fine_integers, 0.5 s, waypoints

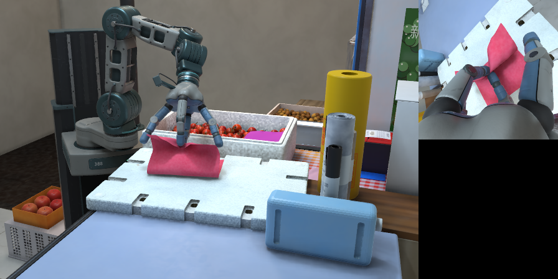R 593 134 113, 58 -33 -74, -65 36 -67, 0, tips 0 -7 158, 97 0 156, 0 11 158, -97 0 156. Camera 1671 -240 501, -87 37 -32, 39 92 1
59348,13443,11253,-13310,22765,-8768,0,0,-686,15850,9730,0,15596,0,1062,15755,-9712,0,15608

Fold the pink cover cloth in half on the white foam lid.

56446,14645,6275,-13122,22403,-9307,53,0,1715,14248,9719,0,15604,0,-2256,13383,-9722,0,15601
